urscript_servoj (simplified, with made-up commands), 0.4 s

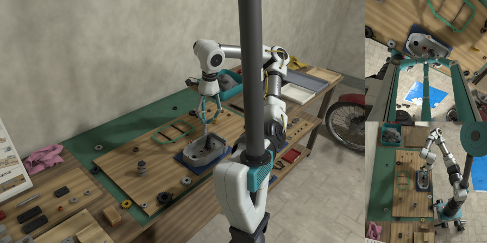R joints 154 63 -107 125 -57 102 -19, 356 -223 213, 3 -5 -100, -16 -99 4, 5, tips 0 -10 199, 7 4 199, -8 4 199. Torso joints 186. Base. Camera -138 632 872, 48 -67 -56, -80 -60 3
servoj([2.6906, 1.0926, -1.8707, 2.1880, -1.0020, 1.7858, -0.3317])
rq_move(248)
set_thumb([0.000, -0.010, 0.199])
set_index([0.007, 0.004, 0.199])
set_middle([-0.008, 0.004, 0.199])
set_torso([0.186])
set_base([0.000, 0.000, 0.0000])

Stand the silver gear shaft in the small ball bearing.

servoj([2.6460, 1.1349, -1.8831, 2.2229, -1.0525, 1.7466, -0.3415])
rq_move(255)
set_thumb([0.000, 0.001, 0.196])
set_index([-0.007, -0.004, 0.193])
set_middle([0.007, -0.005, 0.192])
set_base([0.000, 0.000, 0.0002])
